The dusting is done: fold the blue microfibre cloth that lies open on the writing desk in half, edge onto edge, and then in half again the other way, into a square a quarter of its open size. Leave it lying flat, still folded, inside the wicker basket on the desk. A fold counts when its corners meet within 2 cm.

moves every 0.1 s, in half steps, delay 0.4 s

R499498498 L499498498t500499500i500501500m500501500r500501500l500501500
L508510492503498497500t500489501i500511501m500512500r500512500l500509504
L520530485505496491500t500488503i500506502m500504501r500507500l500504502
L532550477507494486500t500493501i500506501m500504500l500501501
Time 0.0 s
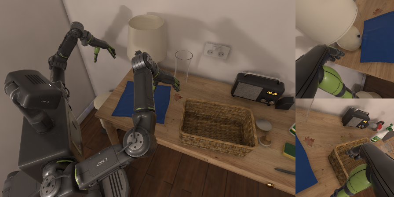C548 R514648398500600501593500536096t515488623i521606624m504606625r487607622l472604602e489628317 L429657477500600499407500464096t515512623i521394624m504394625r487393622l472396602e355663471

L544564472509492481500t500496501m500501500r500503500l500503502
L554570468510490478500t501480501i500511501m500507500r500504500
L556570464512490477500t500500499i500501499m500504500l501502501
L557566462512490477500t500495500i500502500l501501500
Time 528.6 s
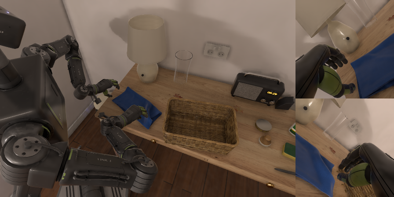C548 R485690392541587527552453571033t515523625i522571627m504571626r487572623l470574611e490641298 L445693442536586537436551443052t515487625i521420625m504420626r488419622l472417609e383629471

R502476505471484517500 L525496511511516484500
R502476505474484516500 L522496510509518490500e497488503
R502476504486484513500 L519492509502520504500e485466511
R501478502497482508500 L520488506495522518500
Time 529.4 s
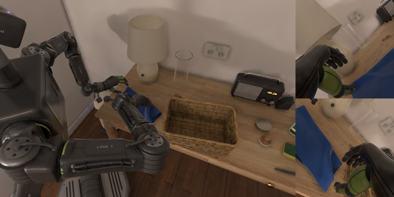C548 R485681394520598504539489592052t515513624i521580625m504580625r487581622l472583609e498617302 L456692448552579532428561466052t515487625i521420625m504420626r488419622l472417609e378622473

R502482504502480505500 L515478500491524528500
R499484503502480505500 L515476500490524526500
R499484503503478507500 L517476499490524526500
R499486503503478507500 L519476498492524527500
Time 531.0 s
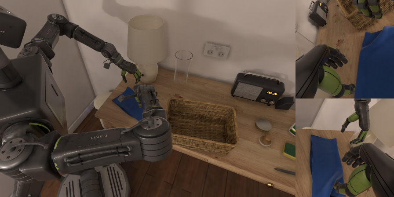C548 R482672403497599513470486594052t515513624i521580625m504580625r487581622l472583609e498603304 L471677447504600500403504523052t515487625i521420625m504420626r488419622l472417609e378602475

R466498537496466495500 L537484475499524498500
R463496536495468493500 L542484471499522498500
R465498531495472493500 L538488472499518498500
R471496524496480495500 L530490478499514498500
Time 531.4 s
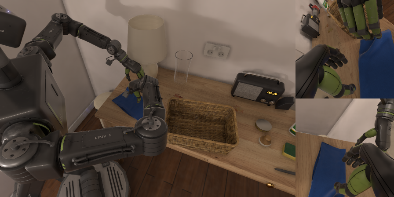C548 R476672411493599508445489583052t515513624i521580625m504580625r487581622l472583609e496611316 L477674444503600499409503541052t515487625i521420625m504420626r488419622l472417609e385601475

R481496513497488497500 L517492484499508498500
R491496504
L500496496
hold
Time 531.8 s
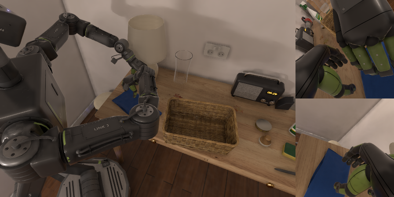C548 R469672418496600503429495570052t515513624i521580625m504580625r487581622l472583609e491613328 L485672439504600498415505553052t515487625i521420625m504420626r488419622l472417609e394601474

hold
hold
Re498510501 Le504498498
R498506496e498516501 L498504496e504504498
R498518496e499524503 L498518496e504520498
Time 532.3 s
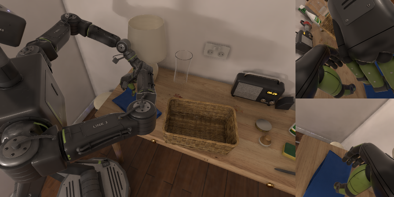C548 R468672419496600503427496568052t515513624i521580625m504580625r487581622l472583609e490612330 L486672438504600497416505554052t515487625i521420625m504420626r488419622l472417609e395601474

R498532496e499536503 L498532496e502536499
R499544498e499548503 L499542498e502546499
R499550498e497552503 L499550498e504550500
R499552498e497554503 L498554496e504552500
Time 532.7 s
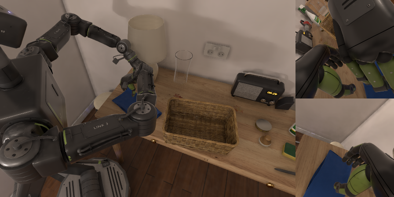C548 R468674419496600503427496568052t515513624i521580625m504580625r487581622l472583609e490615330 L486674438504600497416505554052t515487625i521420625m504420626r488419622l472417609e396602474

R498546496e499548503 L498546496e502548499
R498542496e499546503 L499540498e500546500
R499542498e499546503 L499542498e502548499
R499544498e497548503 L499544498e502548499
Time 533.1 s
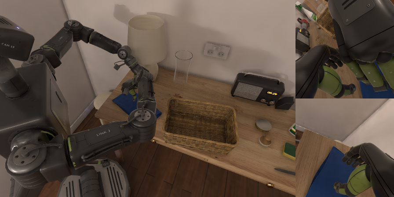C548 R468685419496600503427496568052t515513624i521580625m504580625r487581622l472583609e490626330 L486685438504600497416505554052t515487625i521420625m504420626r488419622l472417609e396613474

R499540498e499544503 L498540496e502544499
R499536498e499542503 L498536496e500542500
R498530496e501538502 L498530496e498542501
R498518496e500526500 L497518499e496530500
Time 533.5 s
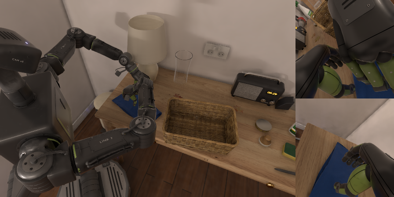C548 R468695419496600503427496568052t515513624i521580625m504580625r487581622l472583609e490636330 L486695438504600497416505554052t515487625i521420625m504420626r488419622l472417609e396623474

hold
hold
hold
hold
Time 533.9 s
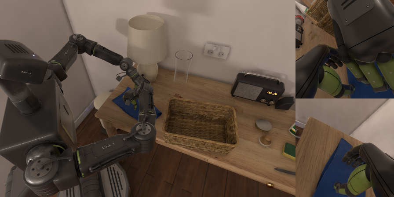C548 R468702419496600503427496568052t515513624i521580625m504580625r487581622l472583609e490644330 L486702438504600497416505554052t515487625i521420625m504420626r488419622l472417609e396631474

hold
R496514495e497522497 L498514495500504500500
R493530494e495534498 L494528492500508500500
R496536495e493534499 L495534493
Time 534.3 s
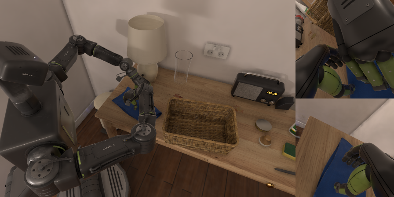C548 R468702419496600503427496568052t515513624i521580625m504580625r487581622l472583609e490644330 L486702438504600497416505554052t515487625i521420625m504420626r488419622l472417609e396631474

R499530498 L498530496
R499520498 L499522498
R498512496 L499514498
R498506496e496514502
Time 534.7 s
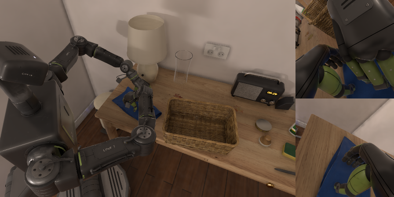C548 R468707419496600503427496568052t515513624i521580625m504580625r487581622l472583609e489649329 L485707437504600497418505557052t515487625i521420625m504420626r488419622l472417609e397633474

hold
hold
hold
R499502498 L499502498
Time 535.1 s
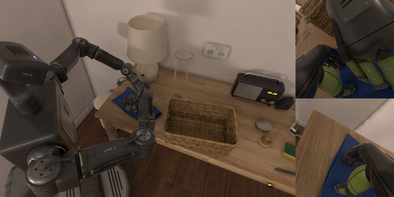C548 R468711419496600503427496568052t515513624i521580625m504580625r487581622l472583609e488652329 L485711437504600497418505557052t515487625i521420625m504420626r488419622l472417609e398635474

R499506498 L499506498
Rt500500501 Lt500499500
hold
Lt500499499
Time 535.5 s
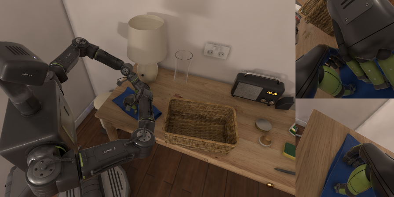C548 R468711419497600503427496568052t515513624i521580625m504580625r487581622l472583609e488652329 L485711437504600497418505557052t515487625i521420625m504420626r488419622l472417609e398635474

Lm500500499
hold
Rt500499500 L499504498
Rm499501500
Lt500499501
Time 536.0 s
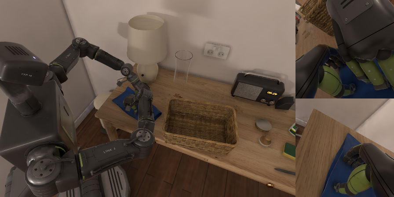C548 R468711419497600502427496568051t515514625i521580625m504580625r487581622l472583609e488653330 L485711437504600497418505557052t515487624i521420625m504420625r488419622l472417609e398635473

hold
Lm500500501
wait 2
R499506498500500500500m501500500 L498506496503500501500
R499506498499500498500t500504499i500495500m501495500r500495500l500495500 L498506496503500503500t500494500i500505500m500505500r500505500l500505500
Rm500495500 Lt500495500
Rt500505500m500495500r500495500l500495500 Li500505500m500505500r500505500l500505500
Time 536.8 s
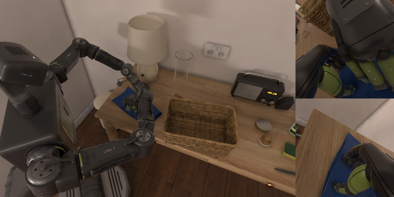C548 R468711419497600502427496568052t515514625i521580625m504581625r487581622l472583609e488653330 L485711437504600497418505557052t515487624i521420625m504420625r488419622l472417609e398635473

Ri500496500m500495500r500494500l500495500 Lt500495500i500505500m500505500r500505500l500505500
Rt500504500i500496500m500495500l500495500 Li500505500m500505500r500505500l500505500
Rt500505500i500496500m500495500r500494500l500495500 Lt500495500i500505500m500505500r500506500l500505500
Ri500496500m500495500r500494500l500495500 Lt500495500i500506500m500505500r500506500l500505500
